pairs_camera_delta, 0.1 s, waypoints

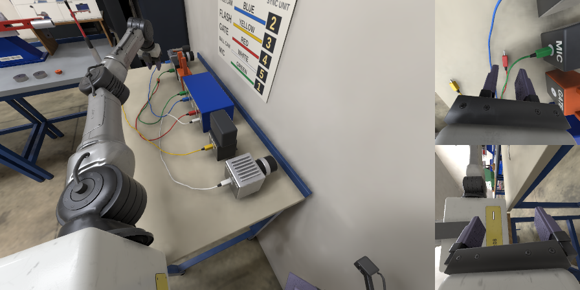R 140 268 286, -84 -28 46, 31 46 84, 94. L -317 -400 799, -4 38 93, 99 11 0, 34. Base. Head 69 52. Camera 1271, 0 -62 -78

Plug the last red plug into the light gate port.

R: position x=+0 y=+0 z=+0 rotation rx=-0.5 ry=+0.5 rz=-0.4 | L: position x=-7 y=+7 z=+5 rotation rx=-0.7 ry=-4.4 rz=-11.0 | base forward=+0 left=+0 turn_left=-0.1 | head pan=-0.1 tilt=+0.0
